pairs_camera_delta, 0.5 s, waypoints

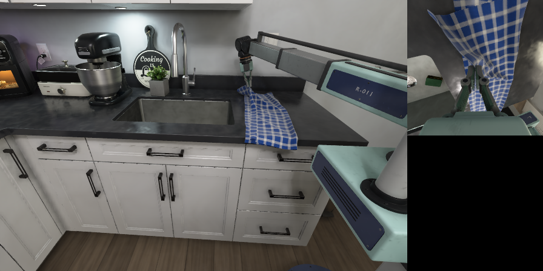R 273 -308 1141, 24 86 44, 95 -13 -27, 2. Base. Camera 1314, 1 -87 -50

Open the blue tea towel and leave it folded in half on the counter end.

position x=-28 y=+35 z=+40 rotation rx=-3.5 ry=+10.1 rz=-17.5 grip=-1 | base forward=+0 left=+0 turn_left=+0.0
